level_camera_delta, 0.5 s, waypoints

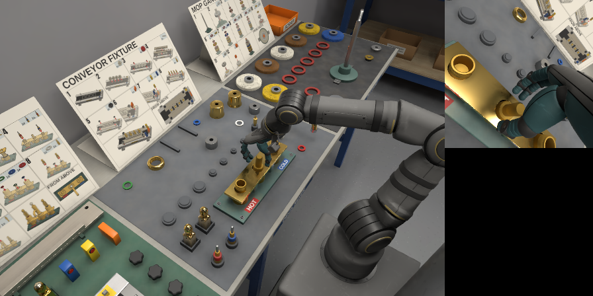R 93 686 614, 18 98 -13, -80 22 56, 43, tips 13 11 105, 20 67 105, 5 67 105. Base. Camera 779, 0 72 69, 100 1 0

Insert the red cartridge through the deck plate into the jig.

R449480382505478511487t500508500i500492500m500493499 B500500500
